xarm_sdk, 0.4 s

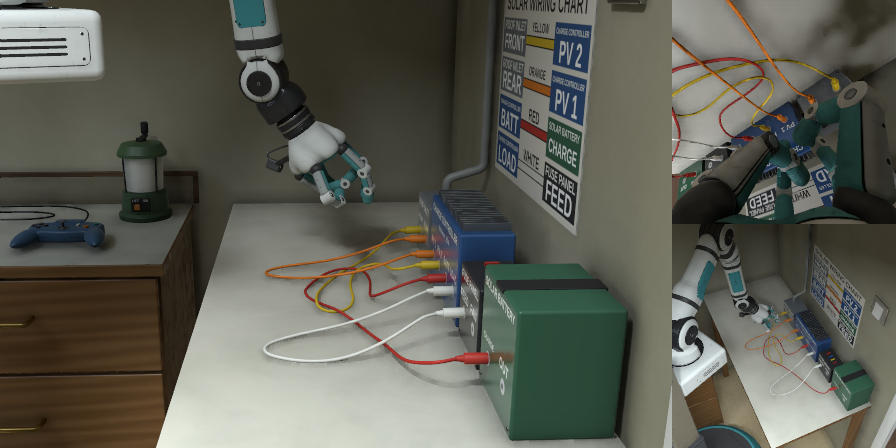R 590 67 126, 53 -23 -82, 74 -34 57, 40, tips 0 28 100, 26 -8 108, 17 23 147, -16 23 147, -25 -8 109. Base. Camera -26 -1052 456, 44 85 -28, 89 -46 0
arm.set_servo_cartesian([589.9, 67.1, 126.2, 144.9, -0.4, 65.7])
arm.set_gripper_position(216)
arm.move_thumb(0.0, 28.1, 100.2)
arm.move_index(25.6, -8.1, 107.8)
arm.move_middle(16.6, 22.6, 146.8)
arm.move_ring(-16.4, 22.8, 146.6)
arm.move_little(-25.5, -8.5, 108.7)
base.move(0.0, 0.0, 0.0)

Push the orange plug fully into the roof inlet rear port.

arm.set_servo_cartesian([530.9, 59.7, 158.0, 145.0, -0.1, 65.6])
arm.set_gripper_position(217)
arm.move_thumb(0.0, 28.0, 100.3)
arm.move_index(25.7, -8.1, 107.9)
arm.move_middle(16.3, 22.2, 147.6)
arm.move_ring(-16.1, 23.1, 146.5)
arm.move_little(-24.7, -8.2, 108.7)
base.move(0.1, -0.1, 0.0)
